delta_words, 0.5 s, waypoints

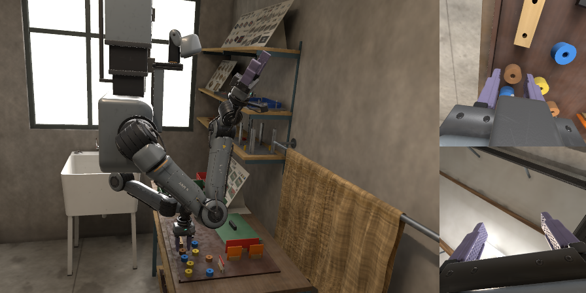R 120 -8 1012, 34 -85 -40, 37 -27 89, 94. L -108 870 1395, 0 100 0, 95 0 32, 43. Base. Camera 914, 2 25 97, 100 -8 0

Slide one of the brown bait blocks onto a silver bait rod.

R right 0 L left 1 down 19 B500500500
